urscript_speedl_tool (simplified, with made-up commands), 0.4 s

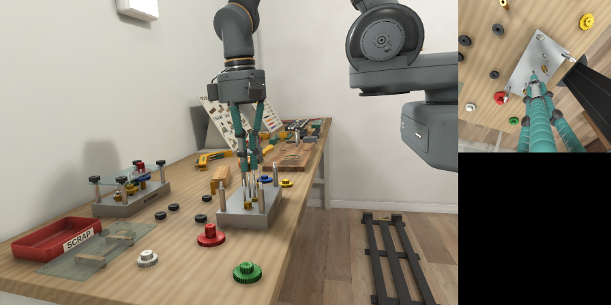R 28 156 649, 0 100 0, 56 0 83, 11. Base. Camera 1062, -2 19 98, 100 8 0

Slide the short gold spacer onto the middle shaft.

speedl(in_tool([0.000, 0.000, 0.011, 0.00, 0.00, 0.00]), a=5)
rq_move(254)
set_base([0.000, 0.000, 0.000])
